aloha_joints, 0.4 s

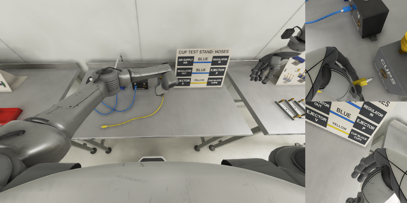R joints 54 100 -54 90 -79 83 -160, 479 -520 1165, -50 13 -86, 83 -21 -52, 43, tips 14 21 134, 25 80 135, 7 80 135, -11 81 131. L joints 71 10 -75 62 -128 83 -9, 647 -105 882, 37 -44 -82, 0 -88 47, 0, tips 18 -39 122, 20 -63 122, 7 -48 68, -11 -47 60. Torso joints 819. Base. Camera 128 -5 1506, 57 -1 -82, -2 -100 0
[1.239, 0.170, -1.317, 1.084, -2.236, 1.443, -0.159, 0.00, 0.018, -0.039, 0.122, 0.020, -0.063, 0.122, 0.007, -0.048, 0.068, -0.011, -0.047, 0.060, 0.949, 1.751, -0.946, 1.578, -1.375, 1.443, -2.791, 0.41, 0.014, 0.021, 0.134, 0.025, 0.080, 0.135, 0.007, 0.080, 0.135, -0.011, 0.081, 0.131, 0.819, 0.000, 0.000, 0.000]

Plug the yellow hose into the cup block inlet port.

[1.242, 0.155, -1.306, 1.041, -2.220, 1.448, -0.173, 0.00, 0.019, -0.053, 0.116, 0.021, -0.050, 0.115, 0.007, -0.049, 0.067, -0.011, -0.047, 0.060, 0.949, 1.750, -0.946, 1.577, -1.375, 1.443, -2.791, 0.41, 0.013, 0.021, 0.134, 0.025, 0.079, 0.135, 0.007, 0.080, 0.135, -0.011, 0.080, 0.131, 0.819, 0.000, 0.000, 0.000]
